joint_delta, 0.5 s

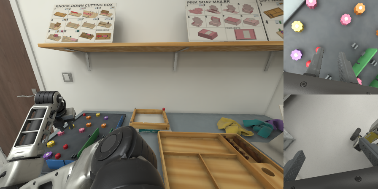R joints 146 53 -123 120 -51 115 -169, 272 -289 252, -32 -34 -88, -73 68 0, 110. L joints -59 5 126 104 -125 107 11, -257 571 129, -10 39 -91, 96 27 1, 29. Torso joints 390. Base. Head 80 18. Camera 56 92 447, 17 94 -31, 98 -17 0

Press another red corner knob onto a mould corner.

R499501499501499499500500 L556456470472448424448500 T501 E500500
